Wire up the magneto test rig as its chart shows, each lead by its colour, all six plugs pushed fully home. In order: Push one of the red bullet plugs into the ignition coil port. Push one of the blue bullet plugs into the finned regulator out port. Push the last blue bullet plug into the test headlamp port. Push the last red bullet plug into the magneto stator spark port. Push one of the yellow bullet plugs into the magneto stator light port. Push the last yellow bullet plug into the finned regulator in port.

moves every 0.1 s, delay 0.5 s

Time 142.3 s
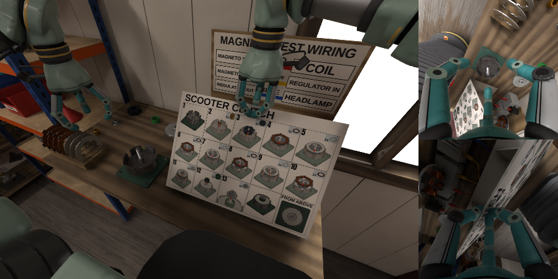C541 R530557349500600499460499408003t500485648i505505646m495505646e574509296 L419566354500600500440500580074t500545646i539477647m461478647e378535305 E523542

hold
hold
R502498500501501500500
R502498502
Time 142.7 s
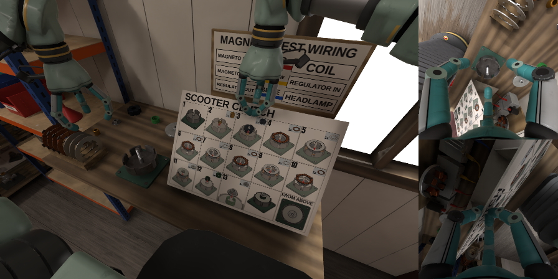C541 R530557350500600499461499408003t500486648i505505646m495505646e573509295 L419566354500600500440500580074t500545646i539477647m461478647e378535304 E523542

R503499503501502500500
R502500503501502499500
R503500503501503499500
R503500503
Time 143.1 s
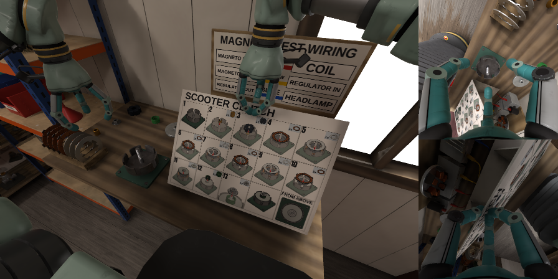C541 R530556350500600499460499408003t500486647i505505646m495505646e573509295 L419566354500600500440500580074t500545646i539477647m461478647e378535305 E523542

R503500502
R502501501t500513494i487491492m511491492
Rt500505496i495496496m503496496
Rt500492499i511505500m488505500
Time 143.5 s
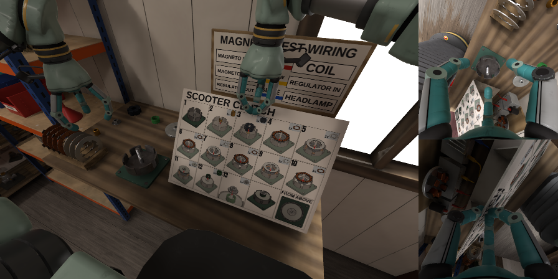C541 R531557351500600499459499409003t500486648i506505646m495505646e572509295 L419566354500600500440500580074t500545646i539477647m461478647e378535305 E523542

Rt500483499i522511501m478511501
Rt500481500i522512501m477511502
Rt500487500i519510501m479510501
Ri508504500m485506500
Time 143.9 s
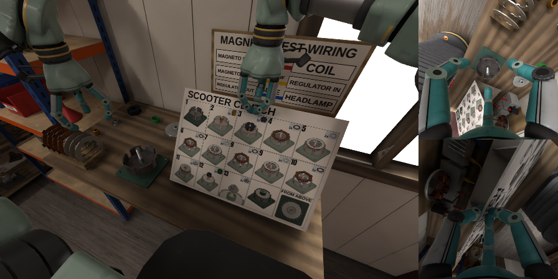C541 R531557352500600499457499410003t500486647i506505646m495505646e572509296 L420566354500600500440500580074t500545646i539477647m461478647e378535305 E523542

Rt500499500m490503499
R501497498m494500499
R501488498m499499500
R502475496m505497501
